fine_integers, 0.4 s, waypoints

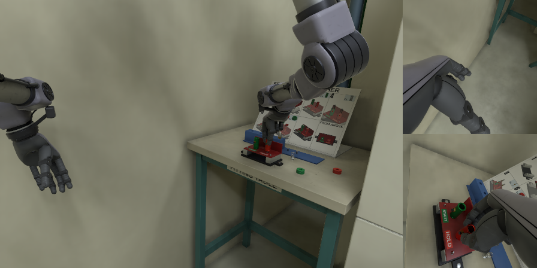R 365 -436 942, 0 0 -100, 99 -11 0, 13, tips 15 33 124, 22 60 125, 5 61 125, -12 43 56, -28 40 51. L 128 230 934, -52 -32 -79, -84 1 54, 96, tips 15 12 123, 26 -105 124, 5 -106 125, -16 -106 122, -40 -102 103. Base. Camera -488 -38 1253, 94 -15 -30, -16 -99 1
36515,-43633,94165,-23428,-20898,-29,1305,1525,3259,12359,2164,6036,12472,500,6092,12518,-1178,4290,5583,-2772,4001,5066,12847,23005,93403,18402,-16925,-2284,9600,1502,1197,12309,2592,-10543,12443,500,-10620,12530,-1611,-10633,12168,-3972,-10202,10318,0,0,0

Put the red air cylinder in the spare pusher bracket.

36517,-43634,93727,-23432,-20898,-28,0,1616,4713,11856,2114,5377,12251,500,5197,12114,-1157,4239,5607,-2746,3988,5094,12880,22997,93404,18400,-16926,-2279,9600,1500,1196,12309,2592,-10541,12444,500,-10618,12530,-1612,-10633,12168,-3972,-10202,10319,9,-8,1
